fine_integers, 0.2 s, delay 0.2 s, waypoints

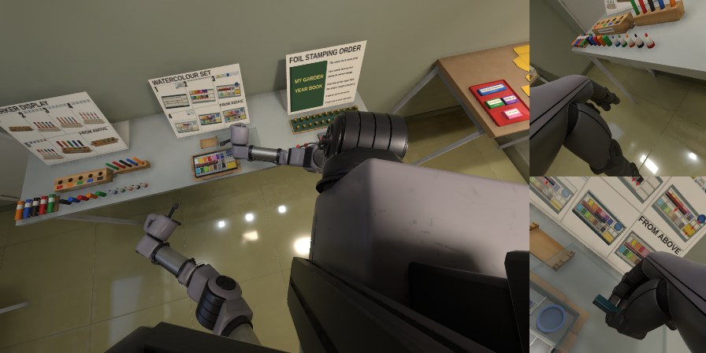R 403 -490 70, 0 2 -100, 46 -89 -1, 7, tips 15 36 124, 21 58 125, 5 57 125, -12 42 56, -28 40 51. L 622 -24 60, 0 0 -100, -100 0 0, 96, tips 15 12 123, 26 -105 124, 5 -106 125, -16 -106 122, -40 -102 103. Base. Camera 170 -51 887, 6 -31 -95, -98 -19 0
40251,-48990,7009,-30367,-7438,-54,700,1527,3558,12379,2140,5797,12521,500,5721,12508,-1165,4165,5632,-2770,3993,5100,62170,-2388,5956,22215,-22214,-4,9600,1503,1197,12309,2592,-10542,12444,500,-10618,12530,-1612,-10633,12168,-3972,-10202,10319,0,0,0

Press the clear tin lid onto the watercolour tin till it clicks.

46766,-40590,7009,-30497,-7504,-40,0,1715,5071,11868,2045,4945,12224,500,4988,12187,-1162,4233,5569,-2741,3975,5112,62203,-2317,6040,22213,-22212,-6,9600,1500,1194,12310,2592,-10540,12445,500,-10616,12531,-1611,-10633,12168,-3972,-10201,10319,58,-20,5
